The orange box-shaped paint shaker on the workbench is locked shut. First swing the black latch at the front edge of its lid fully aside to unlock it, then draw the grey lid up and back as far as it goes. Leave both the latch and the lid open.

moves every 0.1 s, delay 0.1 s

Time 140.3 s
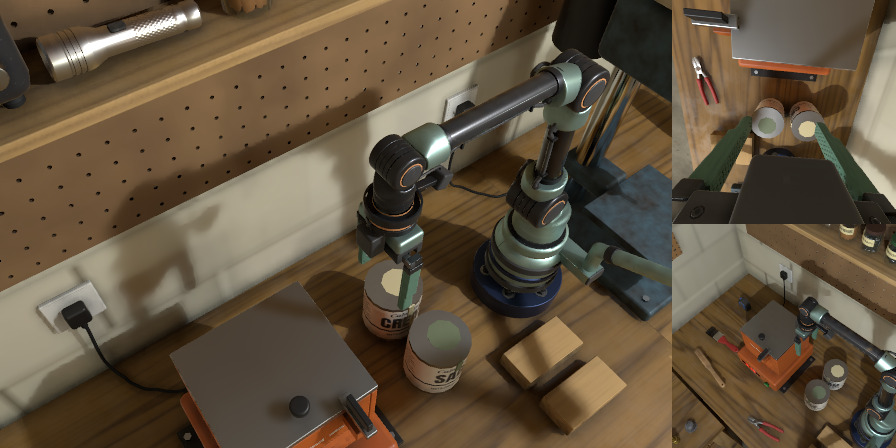C553 R511679360496600503444496583080

hold
R499500497500503500500
R499501493500507500494
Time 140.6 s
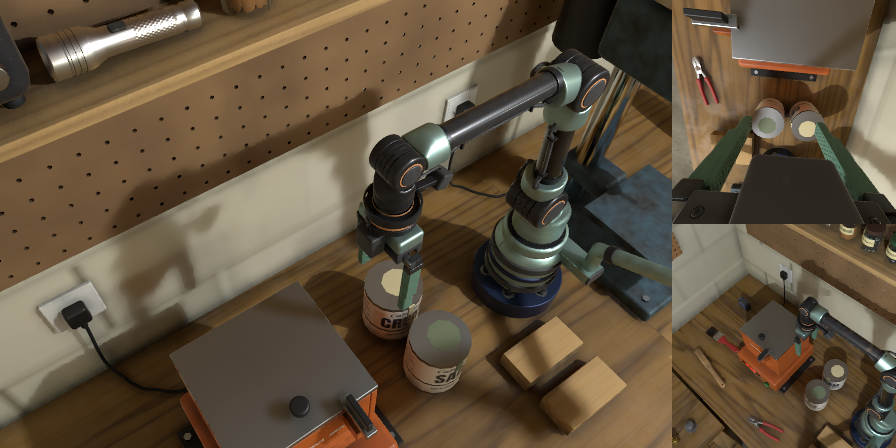C553 R511679360496600503445496583080

R497503486500515500500
R494504477500524500488
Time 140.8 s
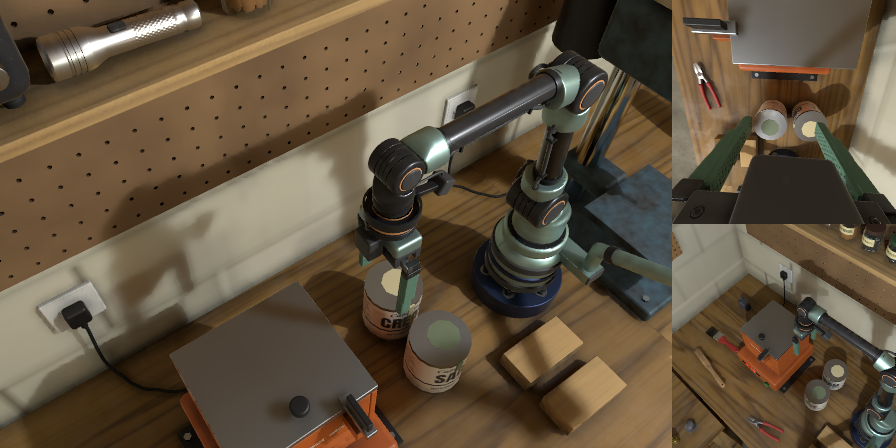C553 R511679358497600503451496587080

R493504472500530500500
R494506470500532500494
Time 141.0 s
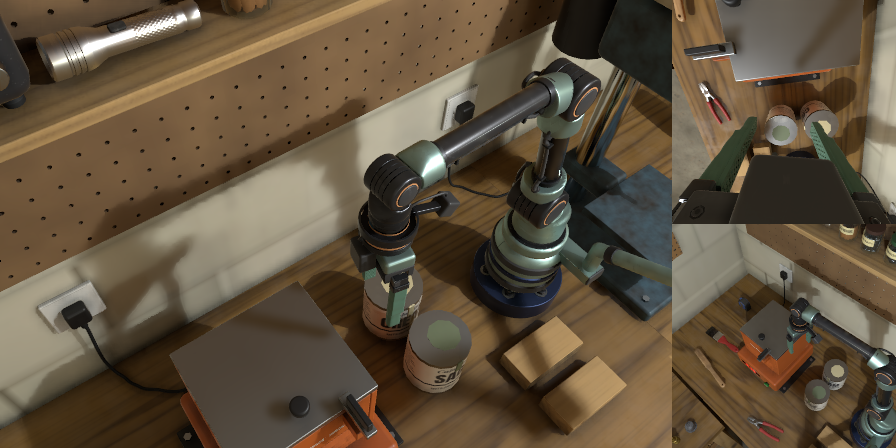C553 R509680353497600504469495595068

R493506469500533500500
R493505469500533501492
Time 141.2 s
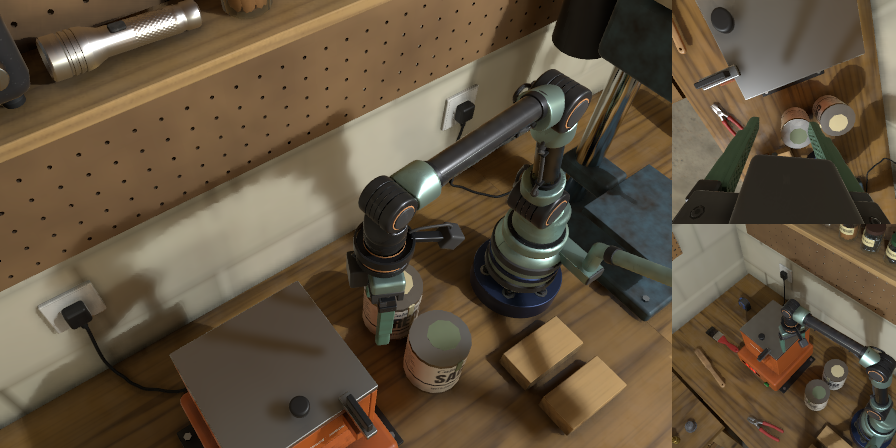C553 R508682347499600505493495600062

R493505470499534501500
R493505471499534501491
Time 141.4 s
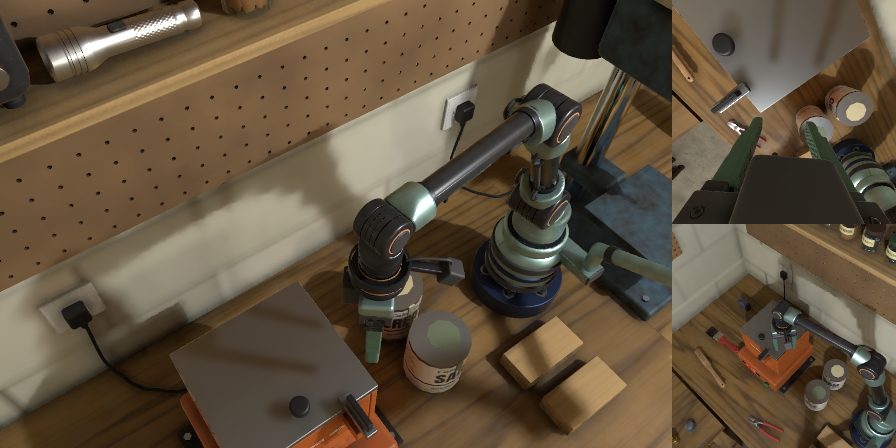C553 R507683341500600505518495598054

R493506471500534500500
R493508471500534500491
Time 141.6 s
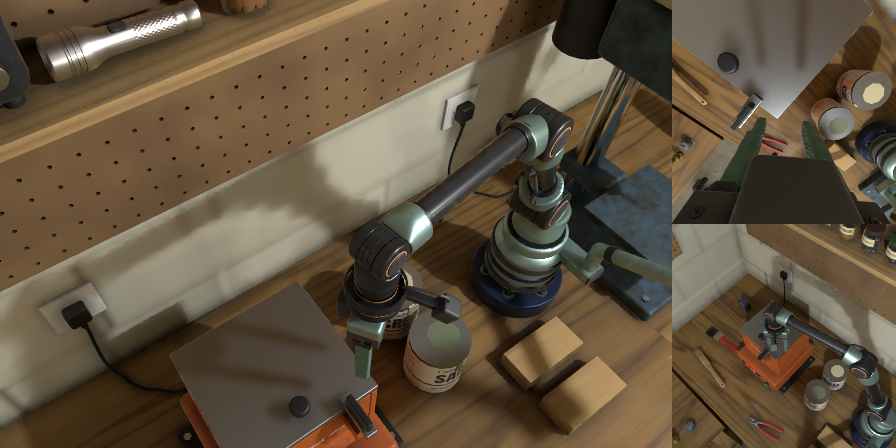C553 R506684335501600505542495591045

R493509472500532501500
R494510475499529501493
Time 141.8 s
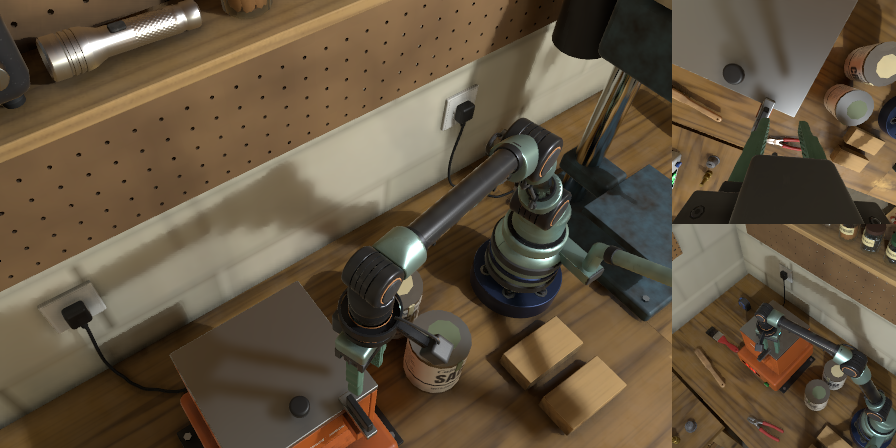C553 R505686328502600505563495577036

R496513480500522501500
R497515487500514500492
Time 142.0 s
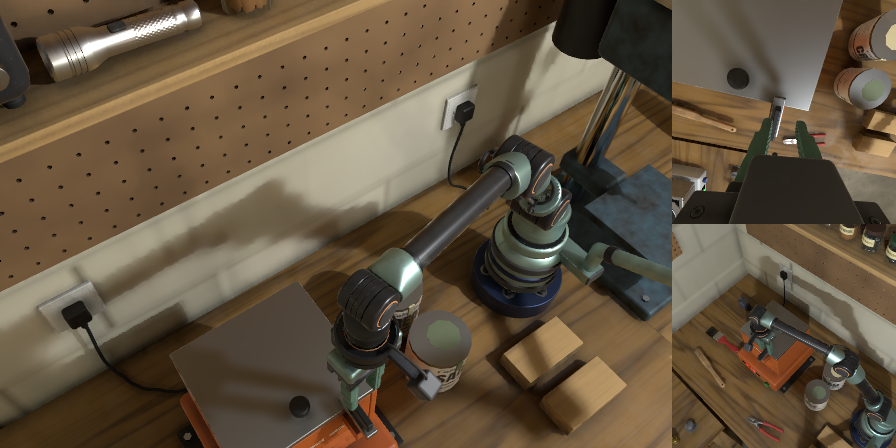C553 R504688323503600504577495563029

R498515494500507500500
R500513498
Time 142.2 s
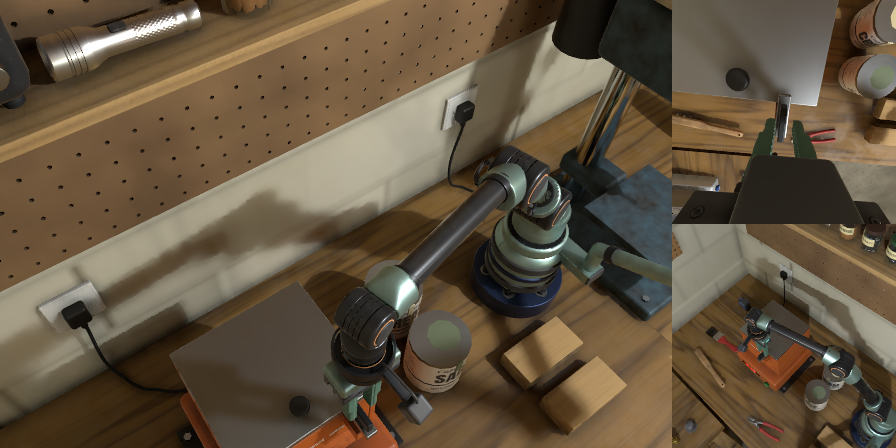C553 R504691321503600504583495556021

R501509499
hold
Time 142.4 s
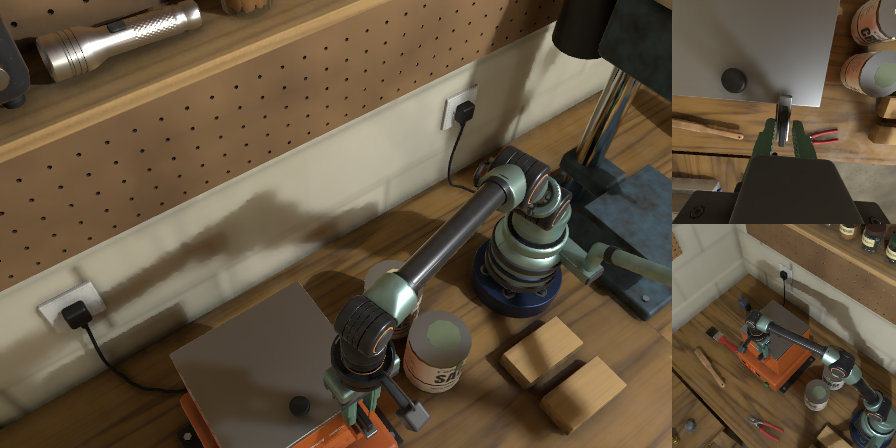C553 R504694321503600504583495555021

R500501500
hold
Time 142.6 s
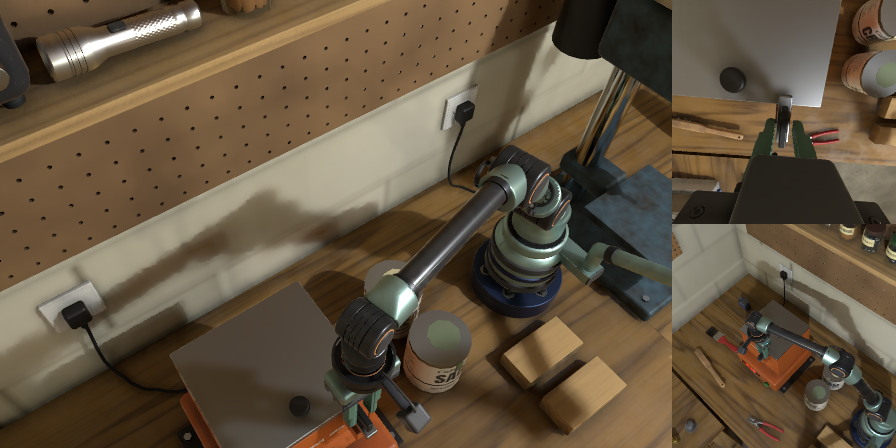C553 R504695321503600504583495556021

R500500500500500500487
hold
hold
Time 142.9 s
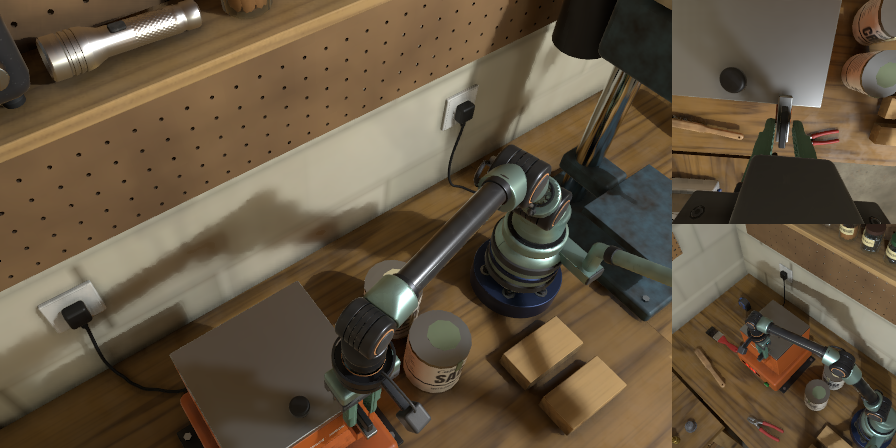C553 R504695321503600504583495556010

R500500500500491500500
R500500500500478500500
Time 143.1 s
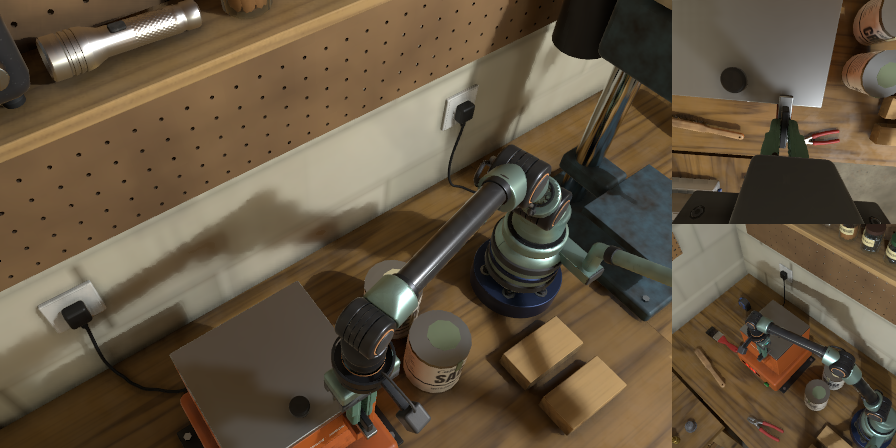C553 R504695321503600504582495557009

R500500500500465500500
R500500500500454500500
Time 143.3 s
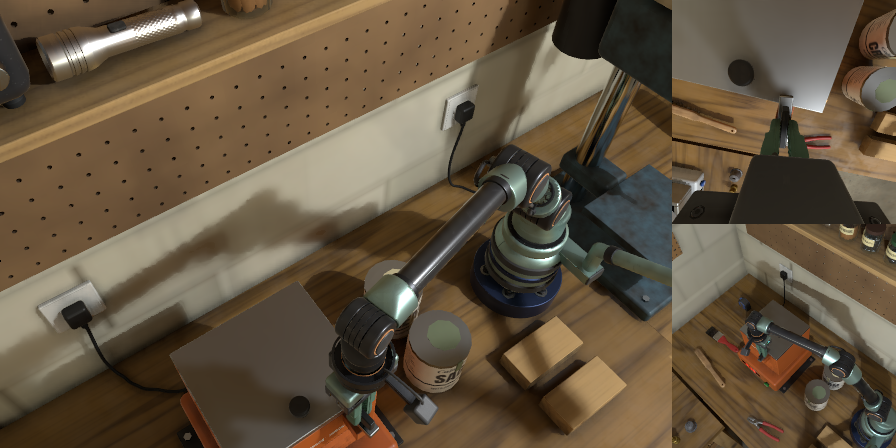C553 R503695321502600504569495572009

R501500500500448500500
R501500500500446500500
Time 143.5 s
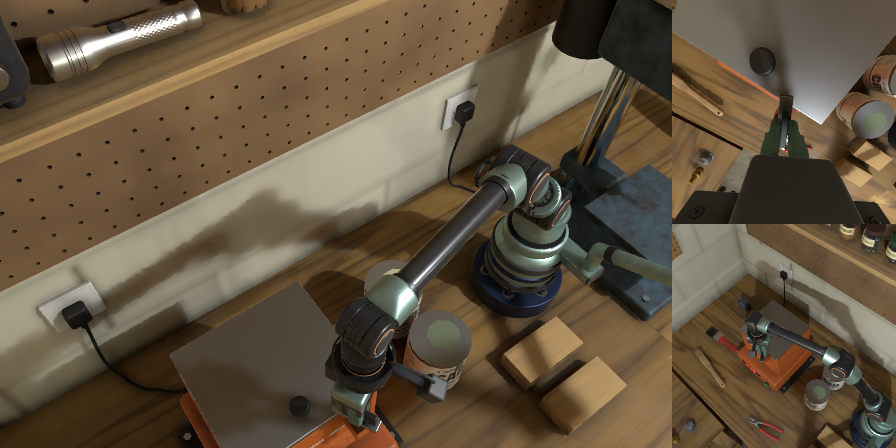C553 R503695320500600505539496592009

R501500500500448500500
R501500500500451500500
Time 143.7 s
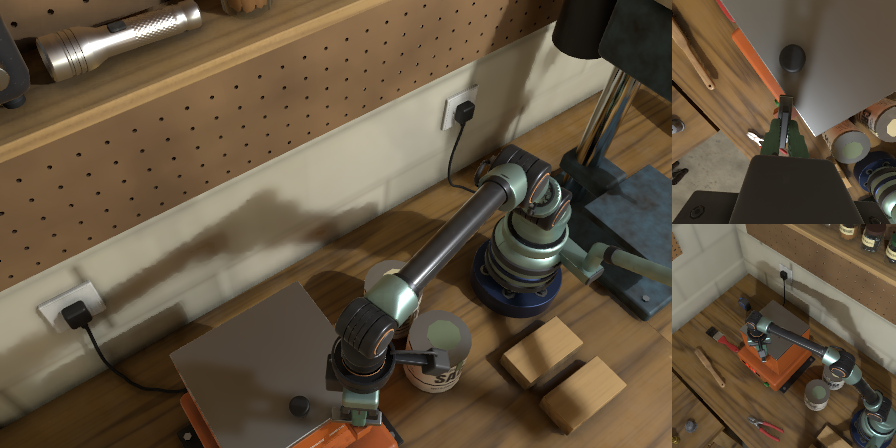C553 R502695320498600504501496600009

R501501500500460500500
R501501500500470500500
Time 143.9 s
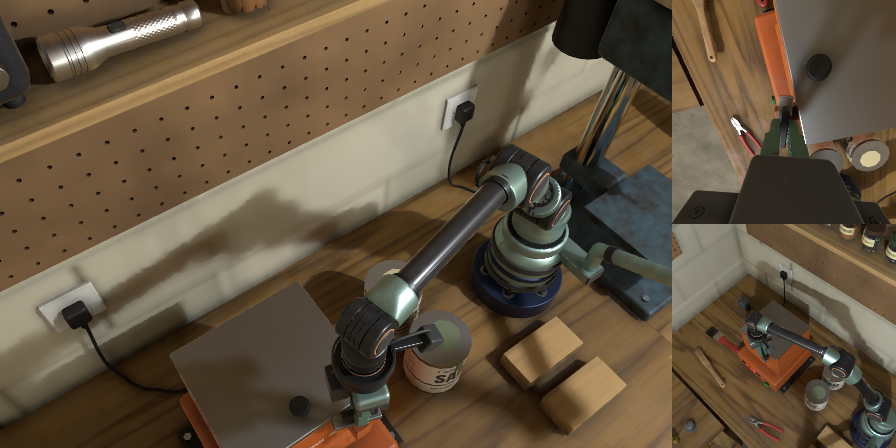C553 R502695319497600504467496594009

R500501500500479500500
R500501500500486500500
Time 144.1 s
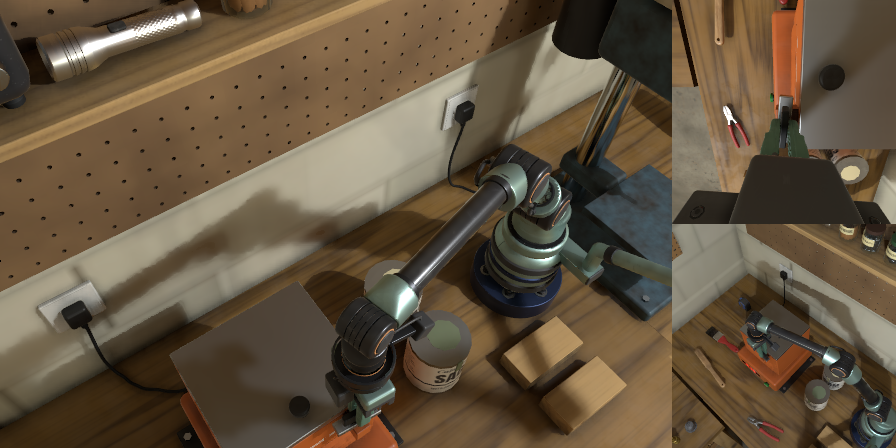C553 R502695319496600503449496586009

R500501500500492500500
hold
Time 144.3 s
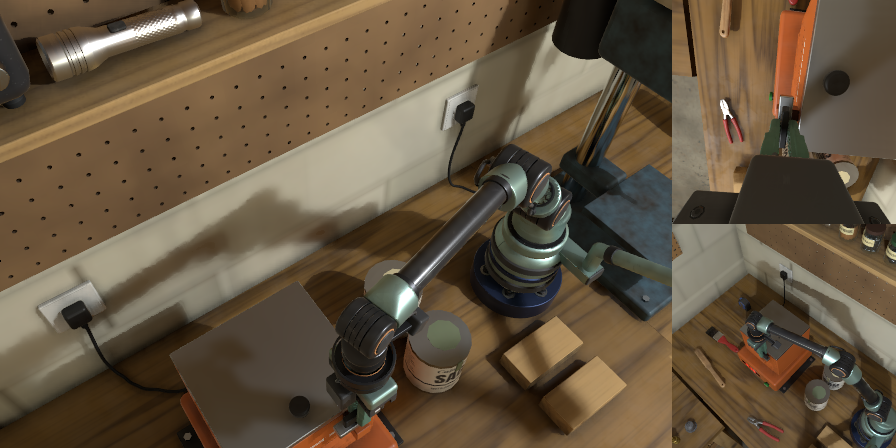C553 R502695319496600503442496581009

hold
R500501500500502500520
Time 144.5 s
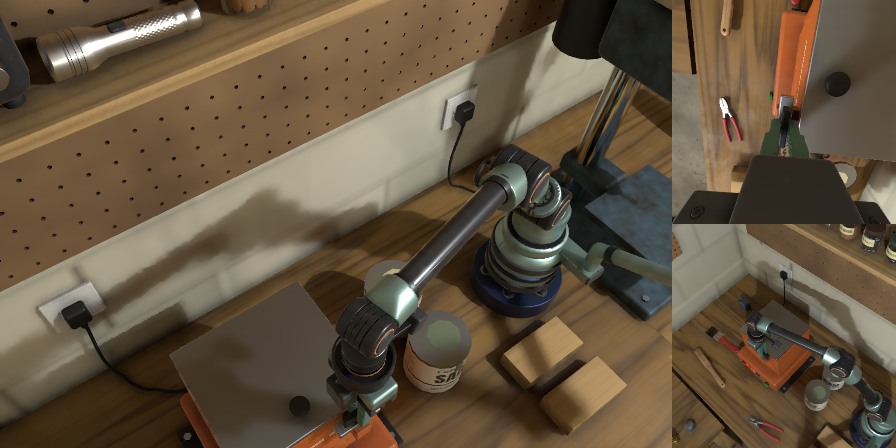C553 R502695319496600503441496581009

R500500500500504500534
R499493500500505500500
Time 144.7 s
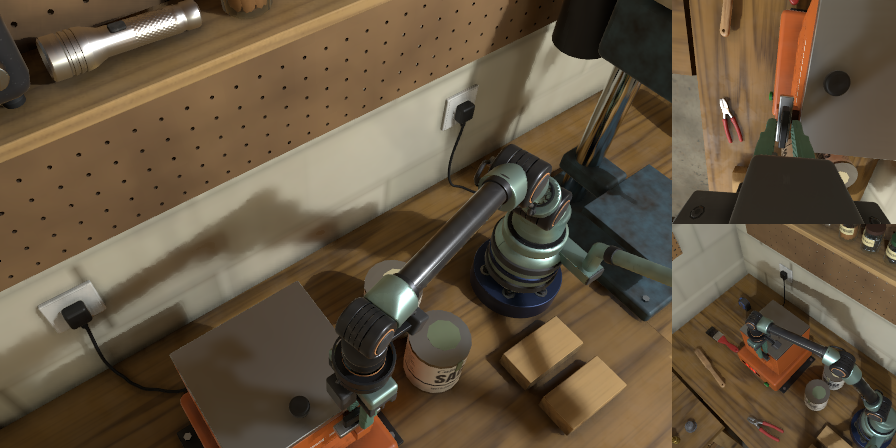C553 R502695319496600503443496582033

R497486500500507500508
R490485501499516501500
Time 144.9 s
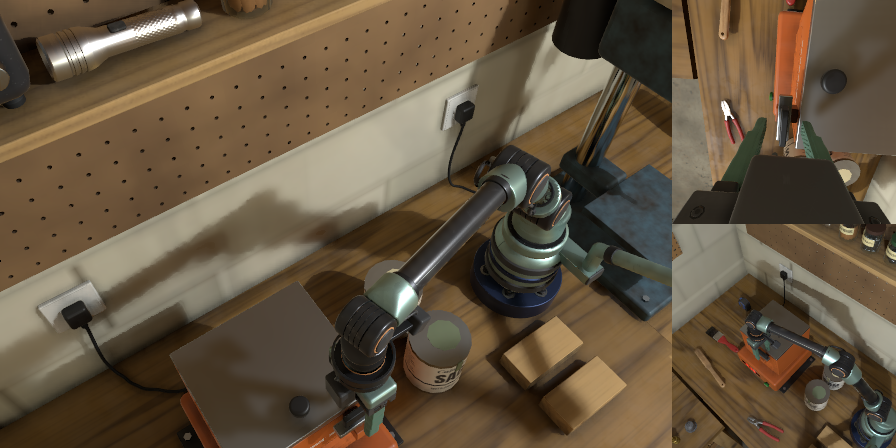C553 R502693319496600503446496584052

R482488502498525501500
R478493503498529501500
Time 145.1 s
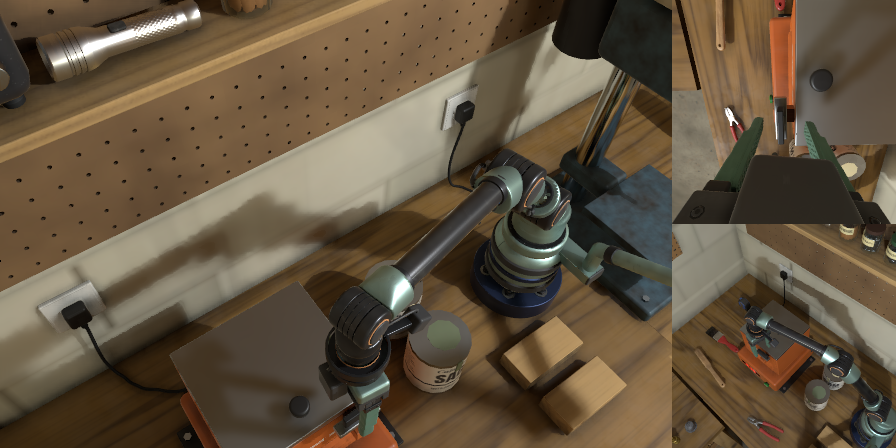C553 R499689319496600502459496591052

R477498503498530501500
R475504503497529501500
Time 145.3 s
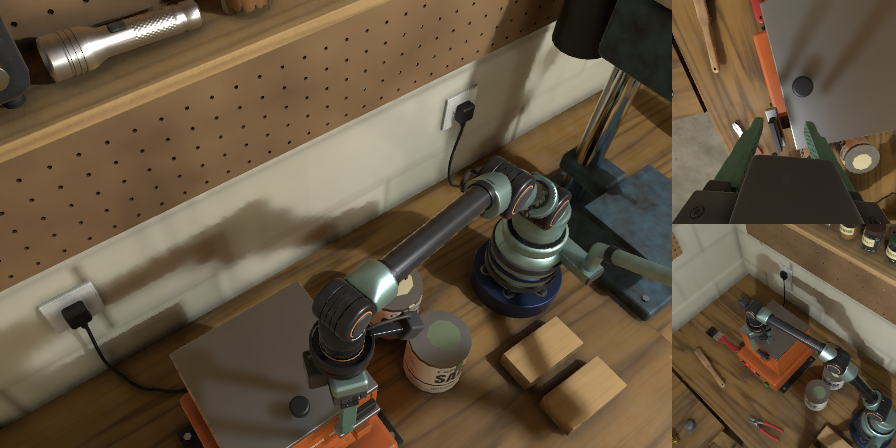C553 R494688320496600502480497598052

R474508503497529501494
R475513503497528501500
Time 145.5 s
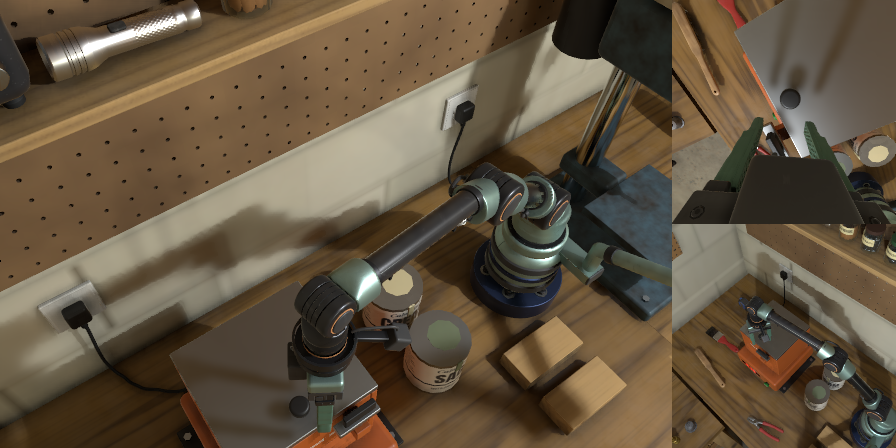C553 R489689321495600501502499600052

R478516502497524501486
R485515501498515501500
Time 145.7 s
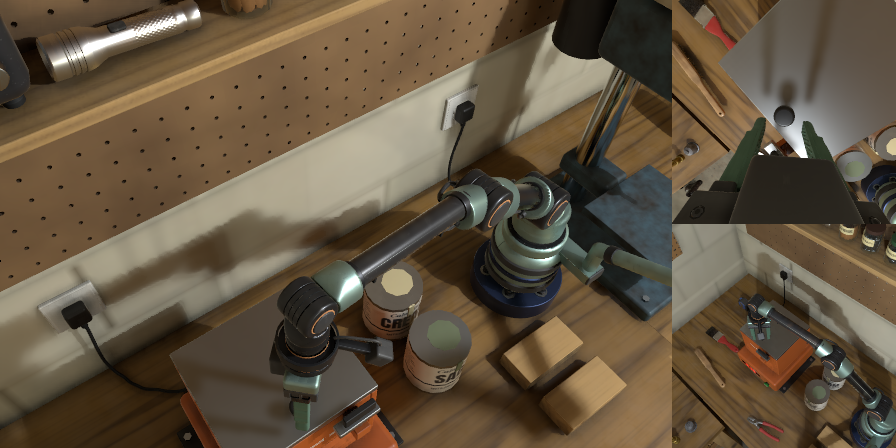C553 R484693322495600500522501598038

R493512501499507501500
R498507500
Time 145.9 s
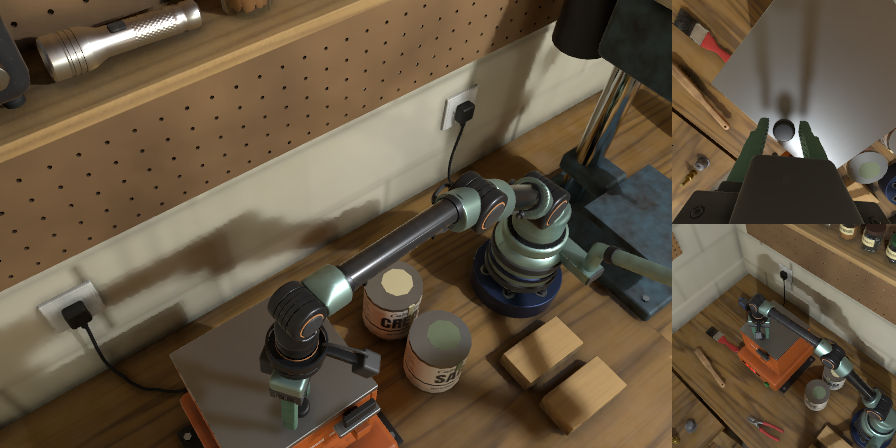C553 R482696322494600500531502595038

hold
R500500500500500500500
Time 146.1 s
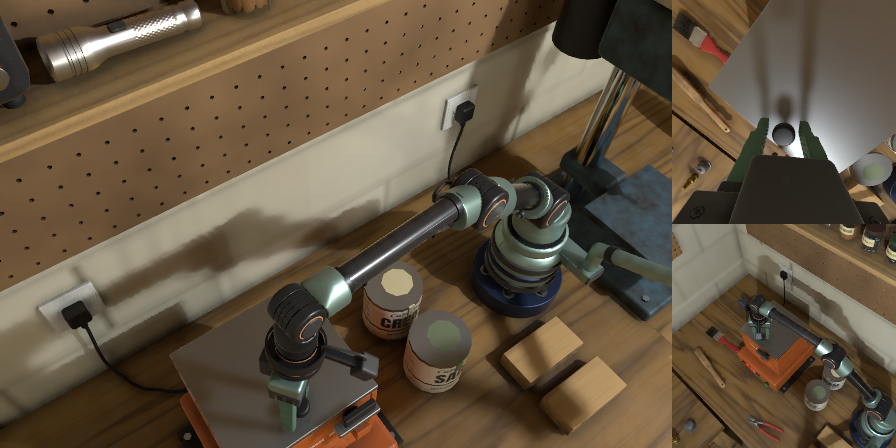C553 R481697322494600499532503595038

hold
R500500500500500500495
hold
R501501501500500499486
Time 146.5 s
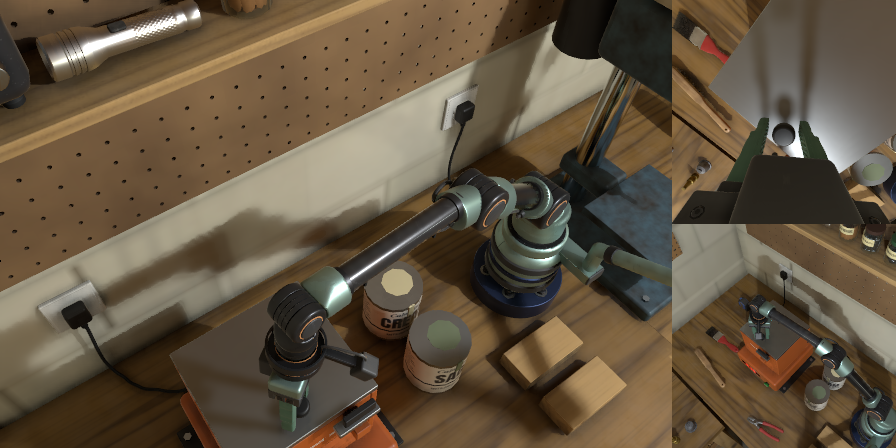C553 R481697322494600499532503595038

hold
R500500500500501500500
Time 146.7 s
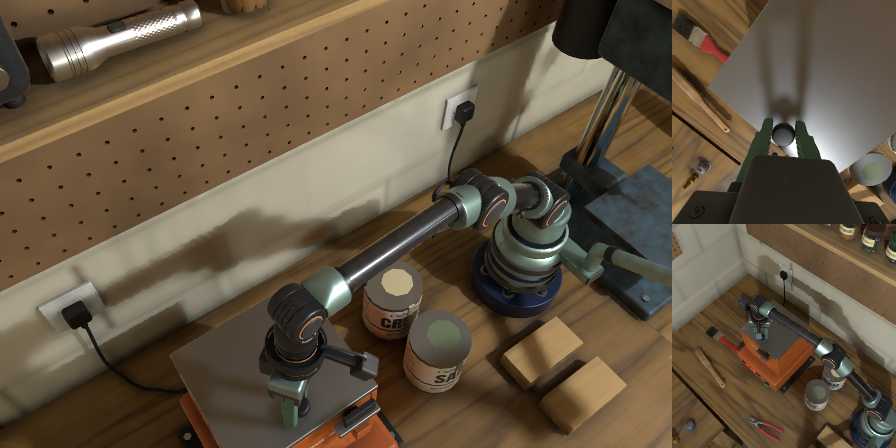C553 R481697323494600499532503595027

R500497501499501501500
R499492502498501502500
R497482504496501505500
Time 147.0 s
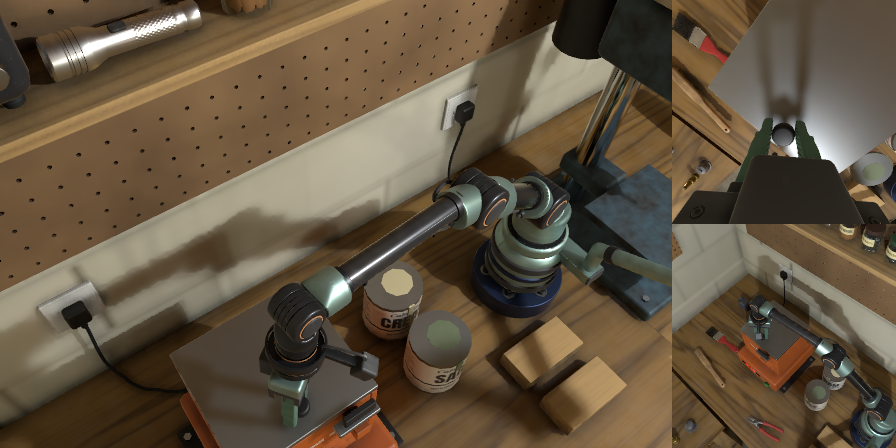C553 R481697323493600499532503595028

R495473506494502507500
R492466510492504509500
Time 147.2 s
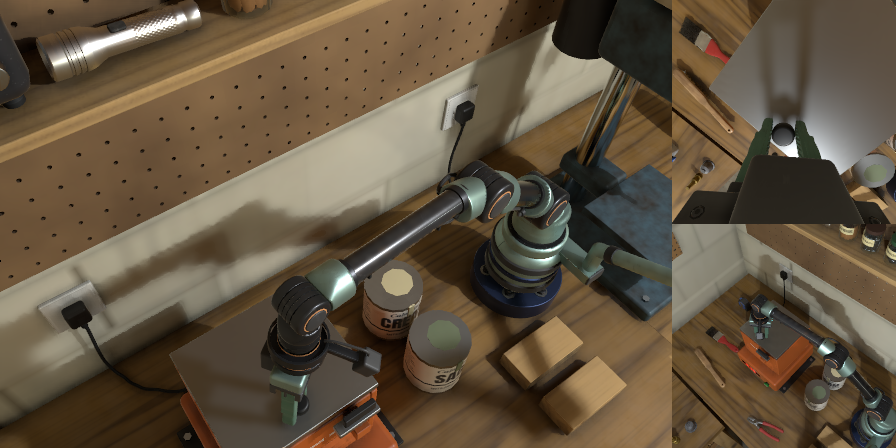C553 R481694323490599496533507594028

R490462513492505510500
R487461517491506510500
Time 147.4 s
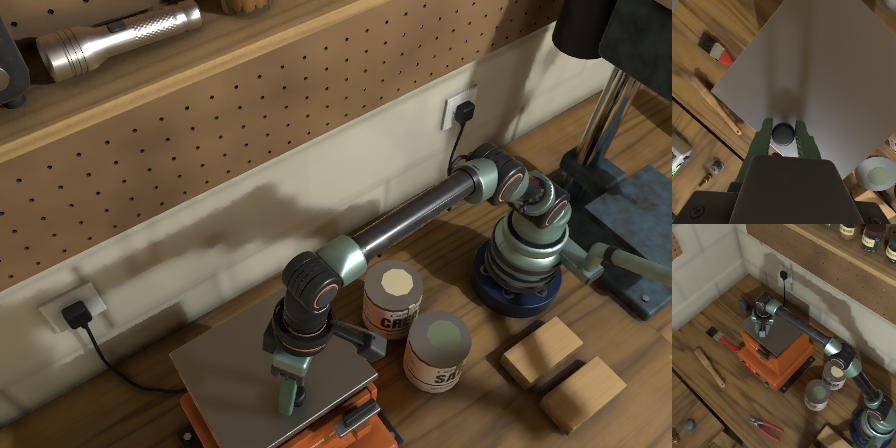C553 R480688324484598491534514593028

R486463520492508509500
R484465524492509509500
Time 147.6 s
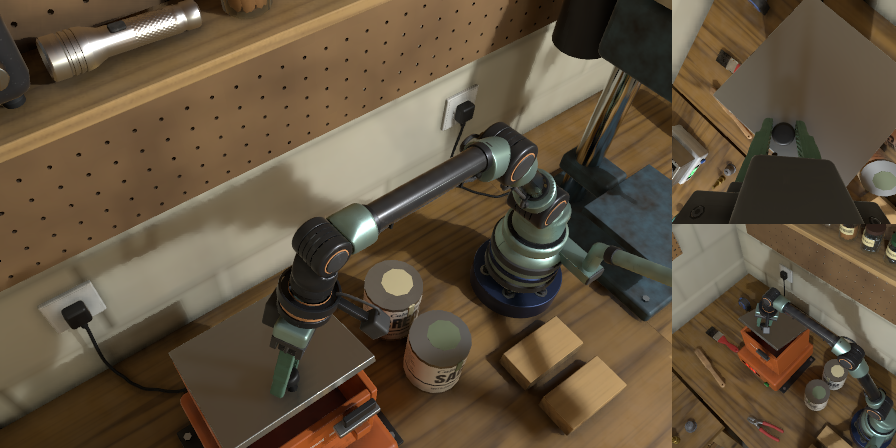C553 R478680327476596485536523590028

R482468527492509509500
R480471529493510508500
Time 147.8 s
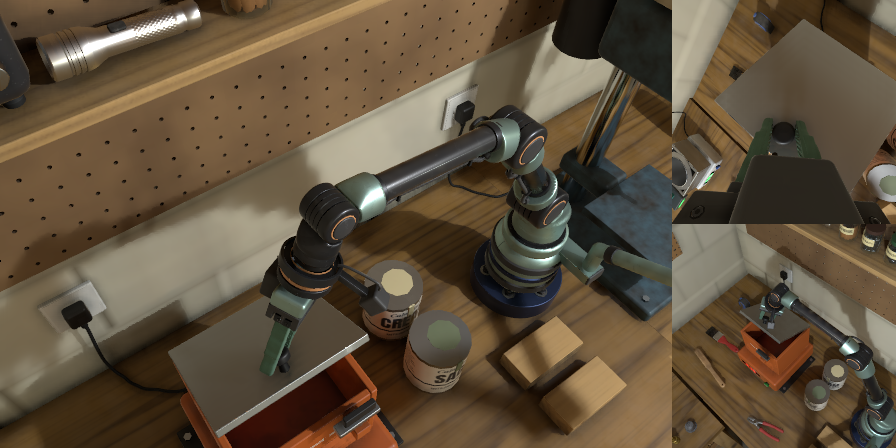C553 R475672331469593481540531586028

R478475531494510507500
R476478534494510507500
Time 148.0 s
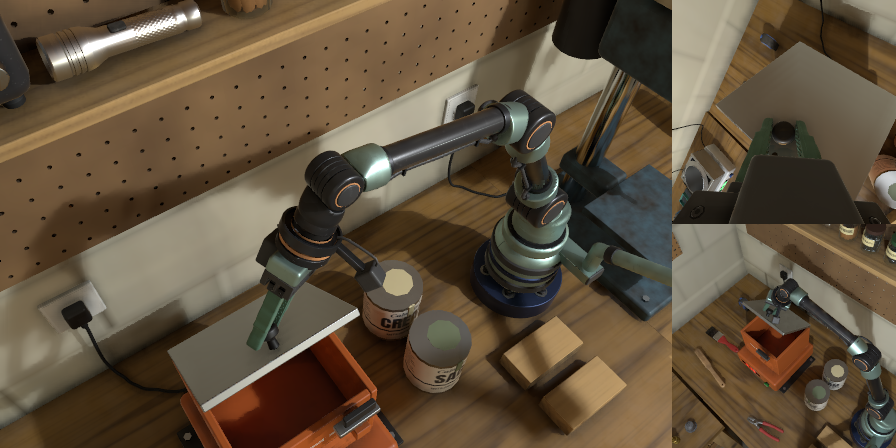C553 R472666337462590478544539581028

R473482537495511507500
R472486540495511507500
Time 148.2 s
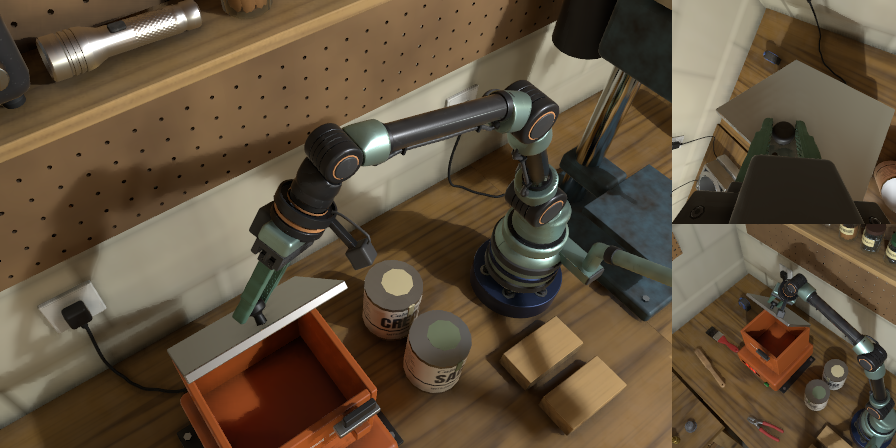C553 R468661343456587477548545576028

R471491541496511507500
R471497542497510506500
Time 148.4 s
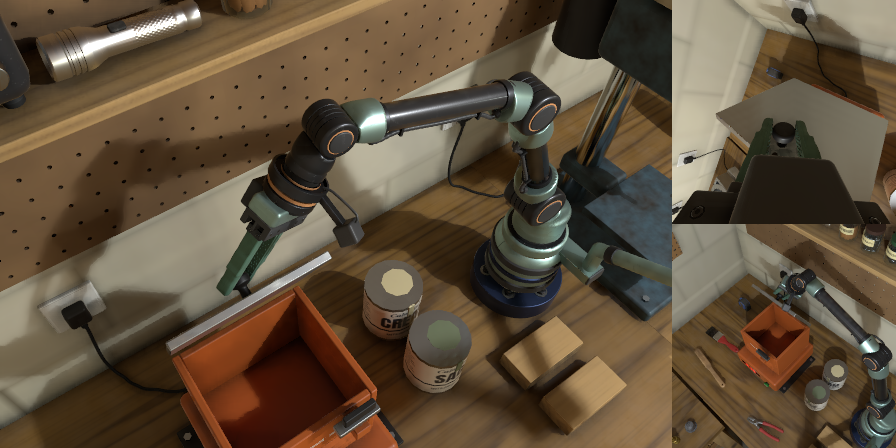C553 R463658350450583477551550570028

R472501541499509505500
R476505536500507503500
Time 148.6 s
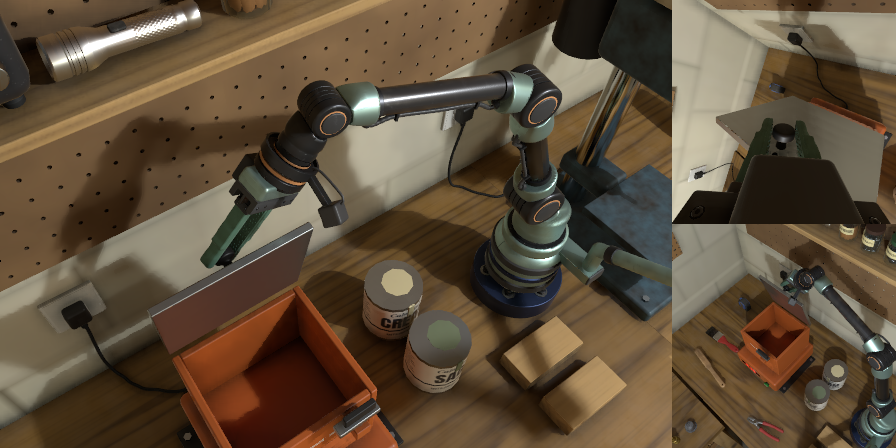C553 R457656358444580478553555564028

R481508531500506502500
R485508523501504502500
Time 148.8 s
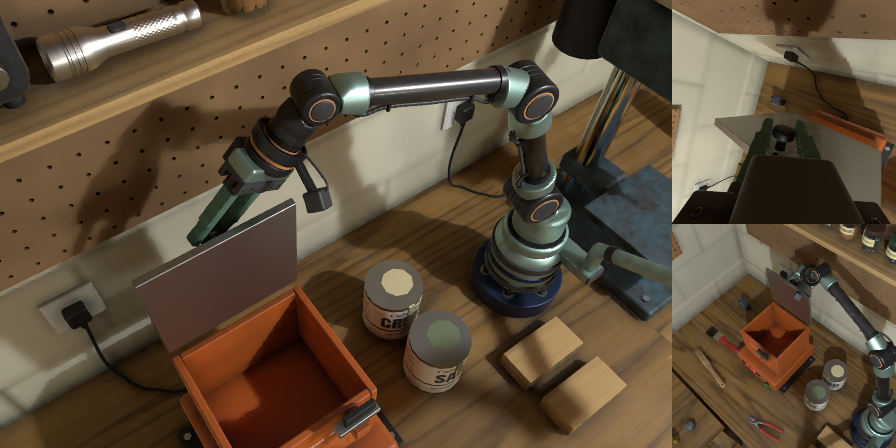C553 R452656365440578481555557561027

R489508518501503500500
R491507514501502500500
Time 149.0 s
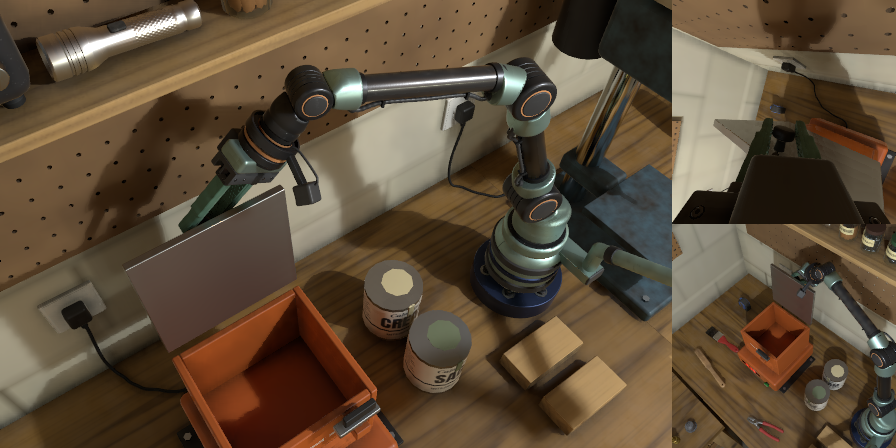C553 R449656369438576482556559558027

R493506511
R494506509502500500500
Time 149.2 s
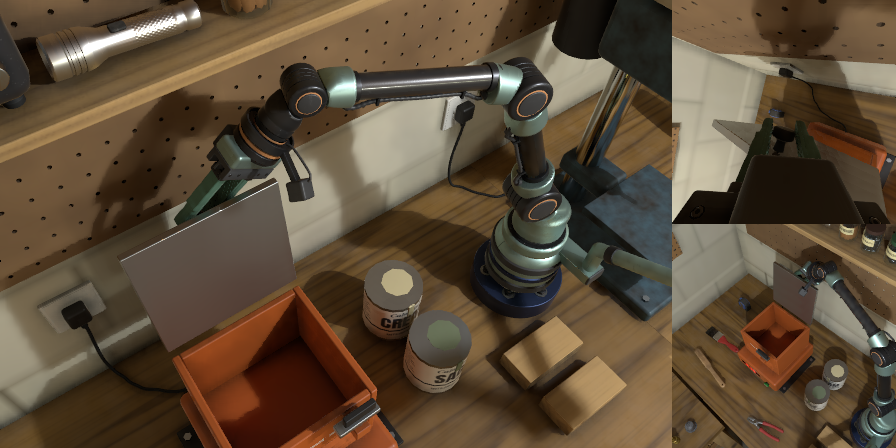C553 R448657372437576484557559557027

R495505508
R497504505501500499500
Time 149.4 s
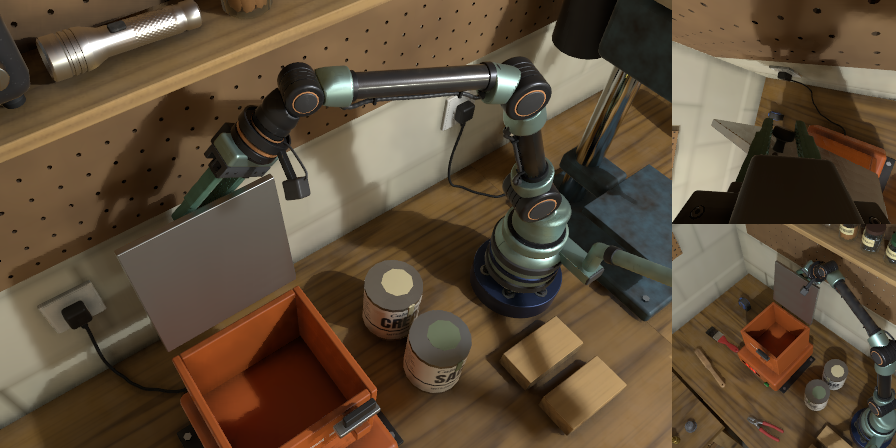C553 R446658374437576484557559557027

hold
hold
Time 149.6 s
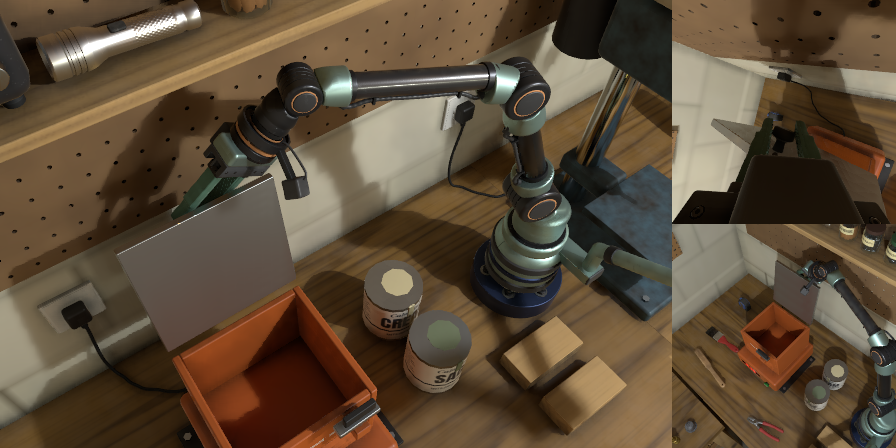C553 R446658374437576484557559558027

R497504506500501500514
R496504507500501500512
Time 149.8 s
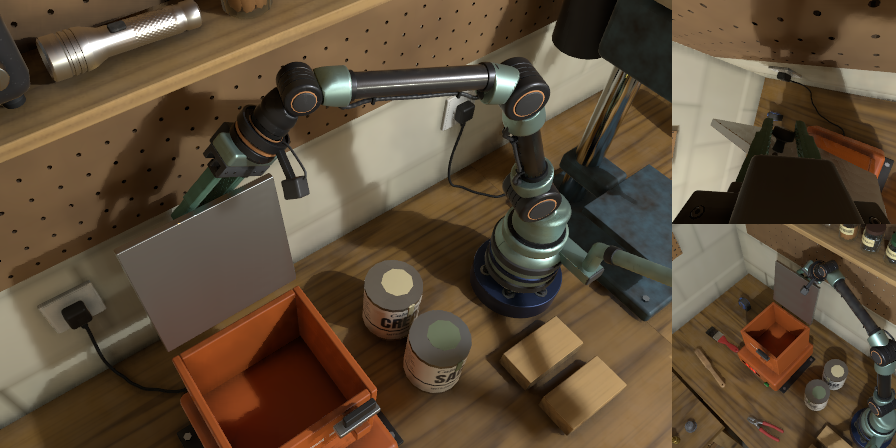C553 R446658374437576484557559558027

R495504512500502500500
R498500515500503502504
